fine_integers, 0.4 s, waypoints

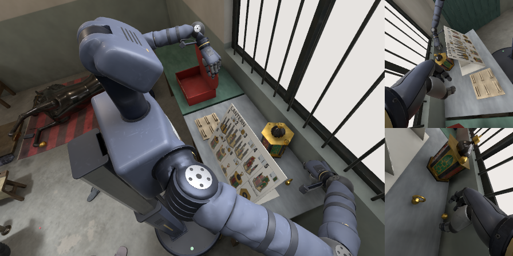R 576 -309 877, 21 -4 -98, 41 91 5, 41, tips 15 8 124, 15 84 125, 6 44 74, -10 40 66, -21 39 60. L 470 296 1128, 0 -7 -100, -1 100 -7, 7, tips 16 -31 125, 16 -62 126, 7 -44 74, -10 -40 66, -21 -39 60. Base. Camera 52 -373 1733, 21 57 -79, 85 -51 -14
57559,-30915,87742,6258,28620,29,4100,1490,800,12435,1498,8432,12543,603,4366,7419,-984,4010,6625,-2136,3875,5985,47048,29631,112785,-85,31369,-1066,679,1555,-3104,12463,1586,-6191,12577,667,-4374,7442,-971,-4001,6600,-2147,-3925,5950,0,0,0

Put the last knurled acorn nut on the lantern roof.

58155,-31134,86273,3648,26563,175,1755,1489,2562,12446,1500,7128,12546,594,4346,7418,-988,4081,6576,-2086,3886,5916,47024,29644,112760,-85,31368,-1061,638,1569,-3008,12470,1653,-6274,12582,664,-4378,7367,-976,-3998,6563,-2090,-3939,5892,4,0,5
